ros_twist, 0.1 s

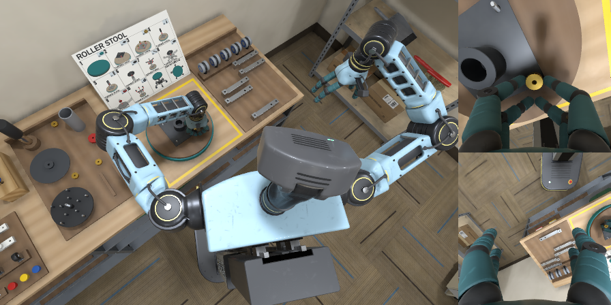R 376 -304 1192, 0 0 -100, 0 100 0, 112, tips 19 -66 131, 19 66 131, -19 66 131, -19 -66 131. L 459 138 849, 0 0 -100, 7 -100 0, 25, tips 19 20 131, 19 -21 132, -19 -9 128, -19 8 127. Base. Camera -24 165 1861, 33 -14 -93, -16 -98 9

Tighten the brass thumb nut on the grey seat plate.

right_twist: {linear: {x: 0.000, y: 0.000, z: 0.000}, angular: {x: 0.00, y: 0.00, z: 0.00}}
right_gripper: {position: 0.112}
right_thumb: {thumb_x: 0.000, thumb_y: 0.000, thumb_z: 0.000}
right_index: {index_x: 0.000, index_y: 0.000, index_z: 0.000}
right_middle: {middle_x: 0.000, middle_y: 0.000, middle_z: 0.000}
right_ring: {ring_x: 0.000, ring_y: 0.000, ring_z: 0.000}
left_twist: {linear: {x: 0.017, y: -0.031, z: 0.003}, angular: {x: 0.02, y: 0.06, z: 2.03}}
left_gripper: {position: 0.031}
left_thumb: {thumb_x: 0.000, thumb_y: 0.011, thumb_z: 0.002}
left_index: {index_x: 0.000, index_y: 0.000, index_z: 0.000}
left_middle: {middle_x: 0.000, middle_y: 0.000, middle_z: 0.000}
left_ring: {ring_x: 0.000, ring_y: 0.000, ring_z: 0.000}
cmd_vel: {linear: {x: 0.000, y: 0.000}, angular: {z: 0.00}}
